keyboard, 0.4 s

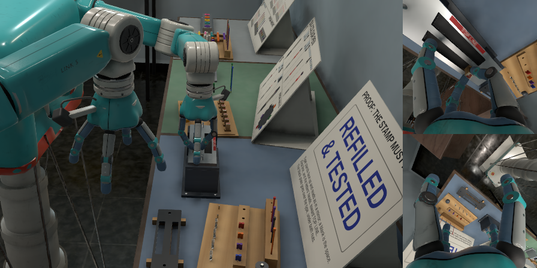R -118 427 659, 0 100 0, 9 0 100, 126, tips 0 -73 123, 72 0 123, 0 72 123, -72 0 123. L 16 574 968, 0 100 -7, 100 0 -1, 8, tips 0 10 123, 75 0 122, 0 -11 123, -75 0 122. Base. Camera 678, 2 49 87, 100 -5 0

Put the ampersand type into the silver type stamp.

L> r1 l1 z6 thumb 0 5 2 middle 0 -7 2
